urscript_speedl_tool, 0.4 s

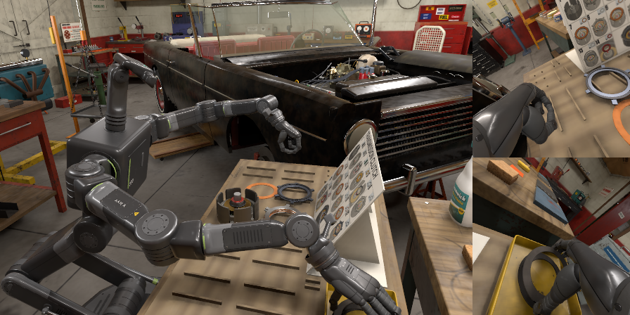R 248 594 526, 17 98 -13, 79 -22 -58, 96, tips 15 -17 120, 21 113 120, 4 114 121, -12 109 121, -28 107 101. L 200 548 1278, -6 97 -23, -96 0 27, 0, tips 17 -41 106, 20 -50 107, 7 -44 68, -10 -42 60, -22 -41 54. Base. Camera 642, -1 40 92, 100 3 0

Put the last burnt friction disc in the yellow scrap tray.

speedl(in_tool([0.003, -0.002, -0.004, 0.00, 0.00, 0.00]), a=5) # right
rq_move(0) # right
set_thumb([0.000, 0.000, 0.000]) # right
set_index([0.000, 0.000, 0.000]) # right
set_middle([0.000, 0.000, 0.000]) # right
set_ring([0.000, 0.000, 0.000]) # right
set_little([0.000, 0.000, 0.000]) # right
speedl(in_tool([0.000, 0.000, 0.000, 0.00, 0.00, 0.00]), a=5) # left
rq_move(255) # left
set_thumb([0.000, 0.000, 0.000]) # left
set_index([0.000, 0.000, 0.000]) # left
set_middle([0.000, 0.000, 0.000]) # left
set_ring([0.000, 0.000, 0.000]) # left
set_little([0.000, 0.000, 0.000]) # left
set_base([0.000, 0.000, 0.000])
